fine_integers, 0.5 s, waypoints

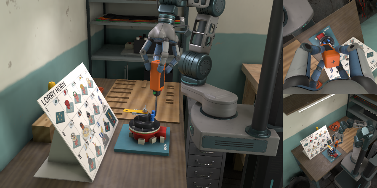R 316 123 291, 11 29 -95, 96 23 18, 49, tips 0 -34 157, 34 0 157, 0 34 157, -35 0 157. Base. Camera 260 1147 582, 11 -93 -36, -99 -12 2
31613,12305,29110,-18387,-23917,-4598,4899,0,-3372,15663,3445,0,15678,0,3427,15675,-3461,0,15677,0,0,0

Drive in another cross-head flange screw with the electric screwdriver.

32098,11720,29072,-18398,-23924,-4540,3423,0,-559,14430,-1150,100,12777,-200,-1262,12577,1223,100,12597,7,4,3
